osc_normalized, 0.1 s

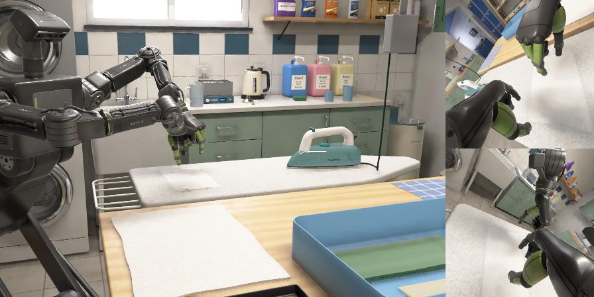R 484 169 81, 6 18 -98, -31 94 15, 35, tips 15 13 124, 15 81 125, 6 43 74, -10 40 66, -21 39 60. L 452 302 70, 7 4 -100, -99 16 -6, 35, tips 15 -13 124, 15 -81 125, 6 -43 74, -10 -40 66, -22 -39 59. Camera 1248 -1046 462, -44 87 -24, 89 45 1

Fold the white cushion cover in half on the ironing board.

[-0.060, 0.027, -0.009, -0.025, -0.036, 0.095, 0.28, 0.000, 0.000, 0.000, 0.000, 0.000, 0.000, 0.000, 0.000, 0.000, 0.000, 0.000, 0.000, 0.000, 0.000, 0.000, 0.000, -0.009, -0.017, -0.003, 0.021, -0.101, 0.28, 0.000, 0.000, 0.000, 0.000, 0.000, 0.000, 0.000, 0.000, 0.000, 0.000, 0.000, 0.000, 0.000, 0.000, 0.000]
